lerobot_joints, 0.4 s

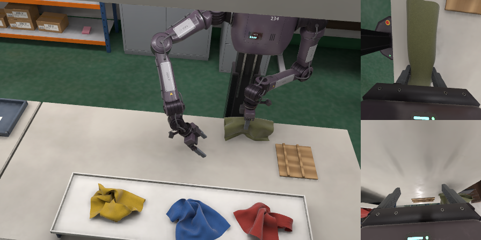R joints 63 54 -105 75 -34 33 24, 462 -225 861, -1 67 -74, -100 -1 0, 110. L joints -3 8 -52 106 18 -98 -55, 307 -18 886, 0 0 -100, 100 2 0, 50. Torso joints 865. Base. Camera 1524 -283 2130, -69 -4 -72, -9 100 3
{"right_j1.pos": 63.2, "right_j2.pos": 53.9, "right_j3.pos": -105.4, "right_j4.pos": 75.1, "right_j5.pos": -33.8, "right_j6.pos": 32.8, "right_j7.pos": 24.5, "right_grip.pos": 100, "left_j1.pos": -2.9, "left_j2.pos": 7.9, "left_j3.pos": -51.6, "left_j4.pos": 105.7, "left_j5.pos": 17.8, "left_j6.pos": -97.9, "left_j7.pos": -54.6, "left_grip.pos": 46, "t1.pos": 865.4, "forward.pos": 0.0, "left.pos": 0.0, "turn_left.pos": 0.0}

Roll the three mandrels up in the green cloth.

{"right_j1.pos": 63.1, "right_j2.pos": 53.9, "right_j3.pos": -105.4, "right_j4.pos": 75.2, "right_j5.pos": -33.8, "right_j6.pos": 32.7, "right_j7.pos": 24.5, "right_grip.pos": 100, "left_j1.pos": -2.1, "left_j2.pos": 5.7, "left_j3.pos": -48.9, "left_j4.pos": 102.0, "left_j5.pos": 16.8, "left_j6.pos": -96.4, "left_j7.pos": -56.6, "left_grip.pos": 37, "t1.pos": 865.6, "forward.pos": 0.1, "left.pos": 0.0, "turn_left.pos": 0.0}
